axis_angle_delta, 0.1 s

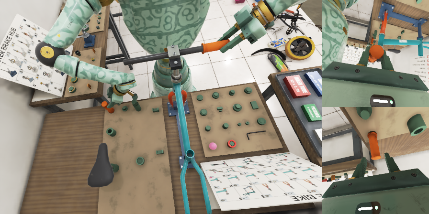R 338 -363 115, 1 -71 -71, 100 1 0, 52. L 333 179 376, 1 -70 -71, 100 1 0, 31. Base. Camera 746 -36 787, -44 -7 -90, 10 99 -13

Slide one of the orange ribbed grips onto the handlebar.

right position: 0.0 0.0 0.0
left position: 0.1 -1.1 0.1; rotation: -0.70 -0.66 -0.27 0.3; gripper: 2.1
base: 0.0 0.0 0.1
